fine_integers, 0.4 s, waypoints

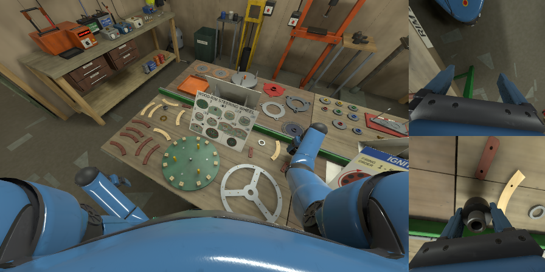R 499 -582 67, 0 0 -100, 17 99 0, 56. L 270 443 101, 0 0 -100, -50 86 0, 94. Base. Camera 100 -1 848, 55 -1 -83, -2 -100 0
49854,-58173,6686,2623,31305,-27,5589,26956,44251,10062,8211,-30301,55,9400,0,0,0

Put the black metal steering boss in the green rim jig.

49861,-57193,8905,2622,31309,-24,4598,26991,44232,10056,8211,-30298,54,9400,-11,8,3
